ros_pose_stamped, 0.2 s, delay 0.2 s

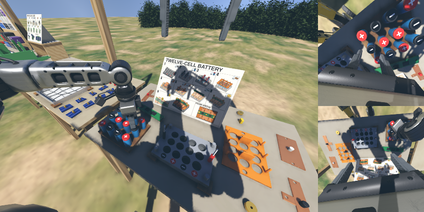R 403 4 435, 0 0 -100, 16 99 0, 110. L 394 189 123, -1 0 -100, 90 44 -1, 50. Base. Head 12 41. Camera 123 17 462, 74 16 -65, 21 -98 0
right_pose: {position: {x: 0.4034, y: 0.0045, z: 0.4347}, orientation: {x: -0.080, y: -0.997, z: -0.001, w: 0.000}}
right_gripper: {position: 0.1100}
left_pose: {position: {x: 0.3941, y: 0.1888, z: 0.1228}, orientation: {x: -0.529, y: -0.849, z: 0.002, w: 0.002}}
left_gripper: {position: 0.0504}
base: {forward: 0.0000, left: 0.0000, turn_left: 0.000}
head: {pan: 0.207, tilt: 0.712}

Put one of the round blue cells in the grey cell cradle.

left_pose: {position: {x: 0.3955, y: 0.1887, z: 0.1085}, orientation: {x: -0.525, y: -0.851, z: -0.001, w: -0.001}}
base: {forward: -0.0001, left: 0.0000, turn_left: 0.000}
